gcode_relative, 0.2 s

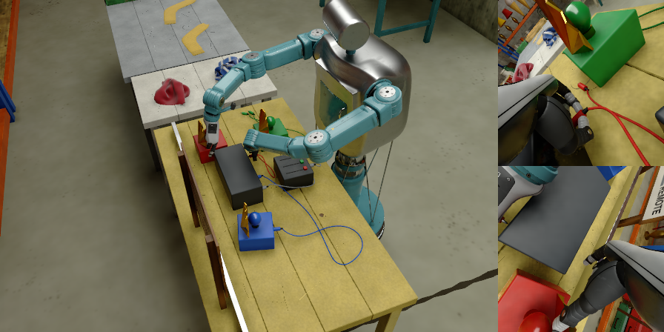R 649 -120 946, 5 -52 -85, 39 79 -47, 72, tips 15 -12 123, 15 105 124, 6 44 74. L 485 -63 832, 0 0 -100, 21 98 0, 2, tips 18 -35 106, 18 -58 107, 6 -45 63. Base. Camera 1010 1196 2159, -26 -65 -71, -91 42 -6

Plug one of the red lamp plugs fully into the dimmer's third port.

T1 G91 G1 X0.0 Y0.0 Z0.0 A0.0 B0.0 C0.0 S71.9
T2 G91 G1 X0.0 Y0.0 Z0.0 A0.0 B0.0 C0.0 S0.0
